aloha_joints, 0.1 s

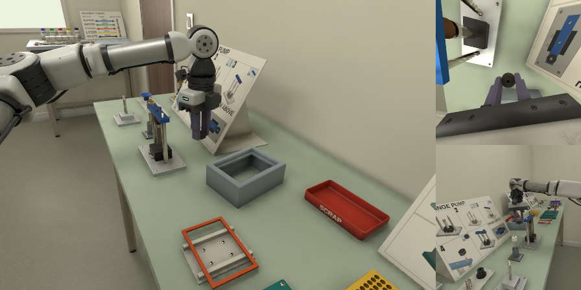R joints -84 104 81 88 76 100 -131, 666 336 95, -1 1 -100, 83 56 0, 27. Torso joints 577. Base. Camera 483 -264 397, 32 82 -48, 94 -34 3
[-1.465, 1.820, 1.410, 1.543, 1.329, 1.740, -2.284, 0.24, 0.577, 0.000, 0.000, 0.000]

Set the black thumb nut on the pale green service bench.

[-1.456, 1.758, 1.473, 1.574, 1.393, 1.669, -2.260, 0.00, 0.577, 0.000, 0.000, 0.000]
